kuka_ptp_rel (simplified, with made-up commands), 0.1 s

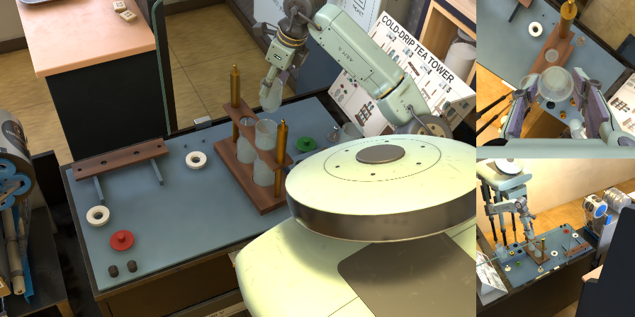R joints 82 113 -57 91 -62 104 -4, 651 -195 308, 23 12 -97, 46 -89 0, 53. Torso joints 619. Base. Camera -127 382 1111, 57 -35 -74, -53 -85 0

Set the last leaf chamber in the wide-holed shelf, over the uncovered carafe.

PTP_REL {A1 -1.82, A2 -0.55, A3 -1.14, A4 0.38, A5 -1.06, A6 -1.10, A7 1.22}
GRIP(45.0)
SET_torso({t1 0.9})
